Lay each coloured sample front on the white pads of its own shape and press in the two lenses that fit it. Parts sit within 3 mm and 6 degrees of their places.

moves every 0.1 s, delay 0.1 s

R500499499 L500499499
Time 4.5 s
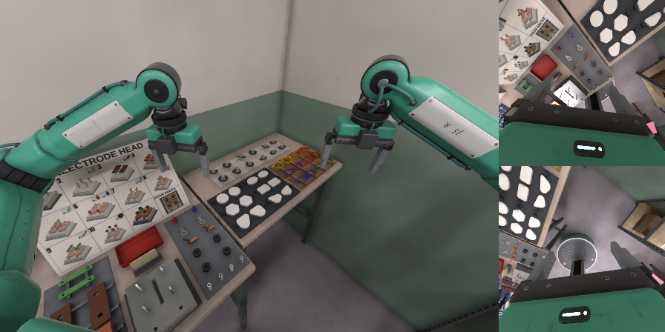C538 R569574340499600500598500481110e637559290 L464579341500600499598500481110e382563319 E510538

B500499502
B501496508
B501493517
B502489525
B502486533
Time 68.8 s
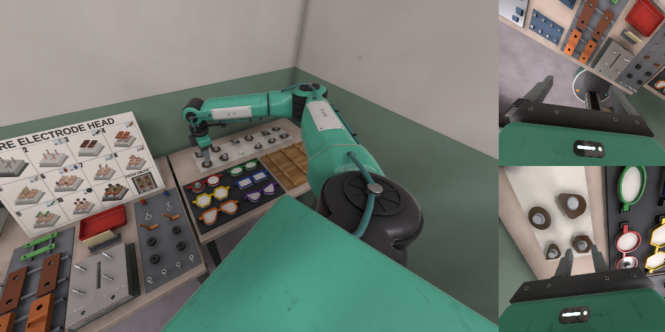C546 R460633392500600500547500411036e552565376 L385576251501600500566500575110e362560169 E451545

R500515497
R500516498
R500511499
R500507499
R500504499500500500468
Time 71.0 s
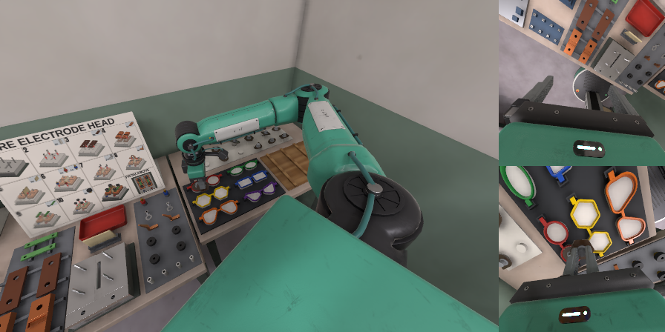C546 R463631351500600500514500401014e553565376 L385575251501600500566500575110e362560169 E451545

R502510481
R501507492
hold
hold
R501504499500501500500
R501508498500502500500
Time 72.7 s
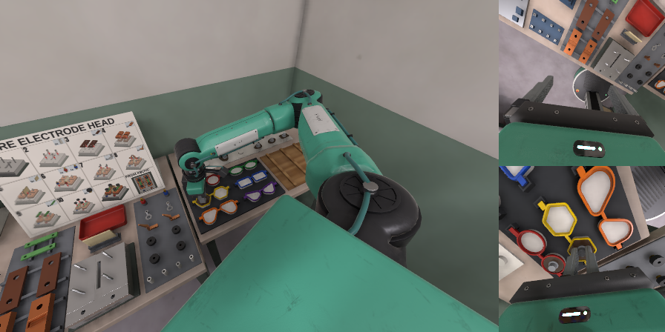C546 R464639344500600500509500400014e550569376 L384575251501600500566500575110e362560170 E451545

R501501499
R501500499
hold
R501497499
R501490500
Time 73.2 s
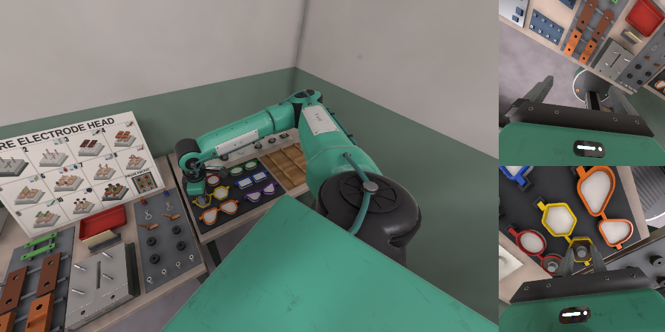C546 R464639343500600500509500400032e550569376 L385575251501600500566500575110e362560169 E451545

R501481503500500500504
R504476516500496500500
R508477530500493500500
R511484541500491500500
R512492546500491500500
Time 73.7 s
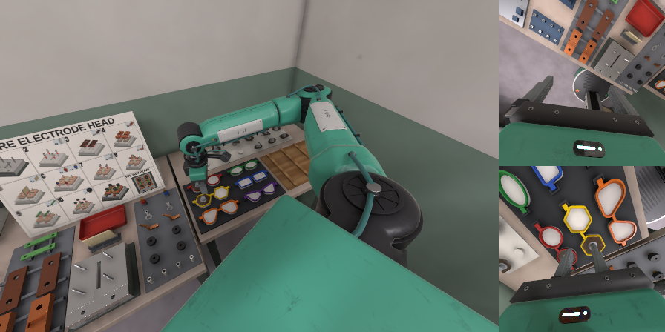C546 R466629352500600500515500401036e555565376 L385575251501600500566500575110e362560169 E451545

R512498548500491500500e517495497
R512499548500491500500e513493498
R512499548500491500500
R512499548501491500500
R511499548501491500500
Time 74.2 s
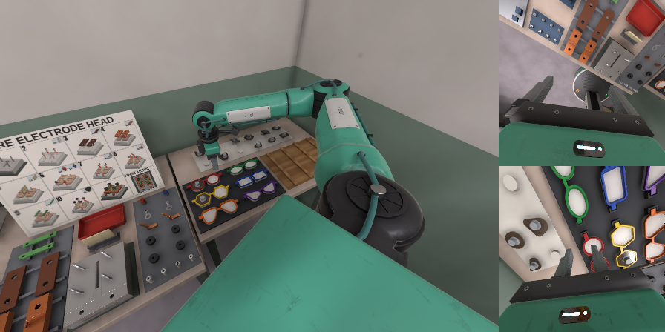C546 R473627378500600499532500405036e565561374 L385574251501600500566500575110e362560170 E451545

R512501546500491500500
R511503543500491500500
R509505537501492500500
R506508524501495500500
R503509512
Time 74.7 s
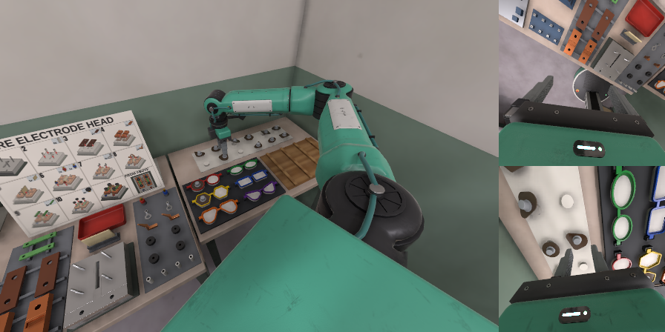C546 R478629400500600499546500411036e568562373 L385574251501600500566500575110e362560169 E451545

R502506504
hold
hold
R500499498
hold
hold
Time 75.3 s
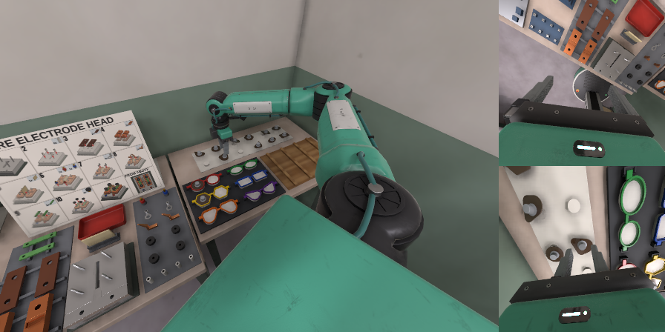C546 R479632402500600500547500412036e567563374 L385574251501600500566500575110e362560169 E451545

hold
R499499498
hold
hold
hold
R501506499500500500496
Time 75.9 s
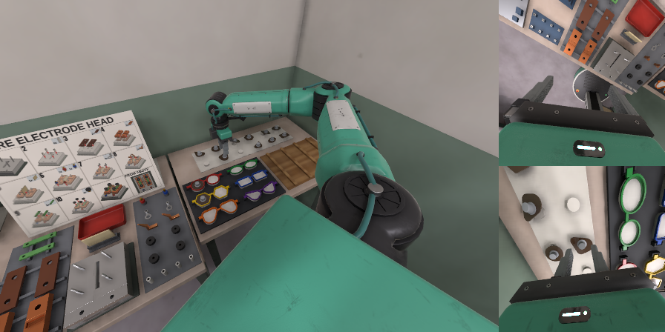C546 R478632402500600500547500412036e567563374 L385574251501600500566500575110e362560169 E451545

R501513499
R501515498
R501512498
R501507499
R501504499500500500468
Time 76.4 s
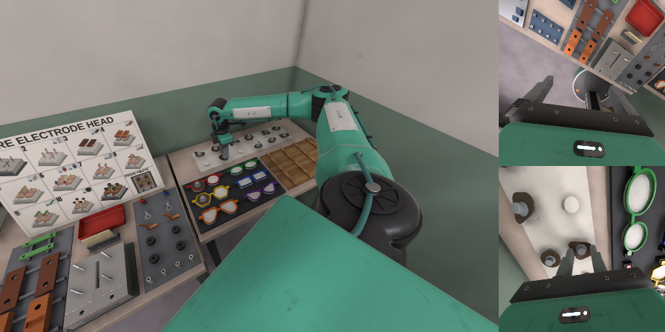C546 R479638402500600500547500412032e566565374 L385574251501600500566500575110e362560169 E451545

R500501499
R500499499
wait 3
R501497499
R500490499
R500481496
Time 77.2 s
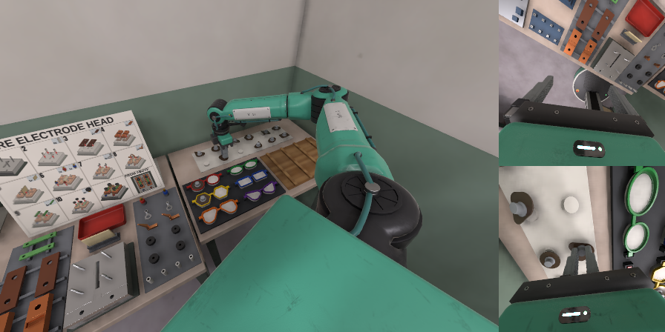C546 R479639402500600500547500412014e566565374 L385574251501600500566500575110e362560169 E451545

R499477481501503500500e502490500
R498478464501505500500
R498485453500506500500
R497493449499506500500
R496498448499506500500
